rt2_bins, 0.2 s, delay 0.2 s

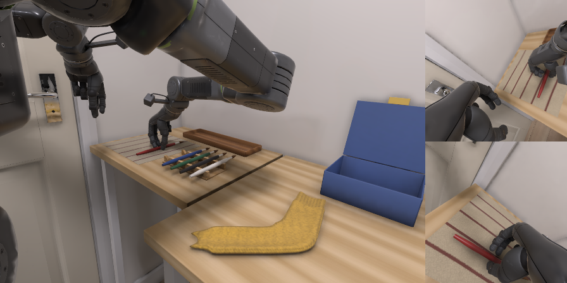R 535 -286 16, 1 0 -100, 83 56 0, 18, tips 15 30 124, 24 63 125, 6 63 125, -10 41 65, -22 39 59. L 432 -127 154, 0 0 -100, -100 -5 0, 38, tips 15 -21 124, 24 -73 125, 6 -73 125, -10 -40 66, -21 -39 60. Base. Camera -242 -285 273, 93 -22 -30, -22 -97 3

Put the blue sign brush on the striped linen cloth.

0 118 122 140 128 128 130 208 128 128 128 128 128 128 128 128 128 128 128 128 128 128 128 128 128 128 128 128 128 155 128 128 128 128 128 128 128 128 128 128 128 128 128 128 128 128 128 128
